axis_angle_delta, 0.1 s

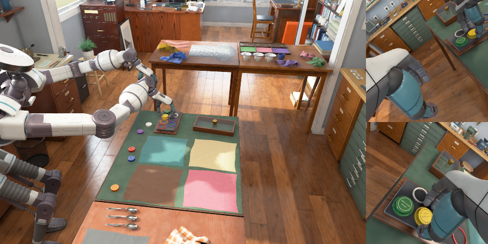R 914 187 848, -1 0 -100, 94 -33 -1, 48, tips 21 23 153, 30 90 154, 6 92 154. L 820 470 925, 0 1 -100, -94 33 0, 54, tips 22 -21 154, 30 -95 155, 6 -96 154. Base. Camera 741 -1430 1849, 15 82 -55, 98 -18 0

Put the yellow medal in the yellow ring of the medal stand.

right position: 0.1 0.0 0.1; gripper: 4.9; thumb: 0.0 0.1 0.0; index: 0.0 0.4 0.0; middle: 0.0 0.0 0.0
left position: 0.0 0.0 0.0; gripper: 5.5; thumb: 0.0 0.0 0.0; index: 0.0 0.0 0.0; middle: 0.0 0.0 0.0
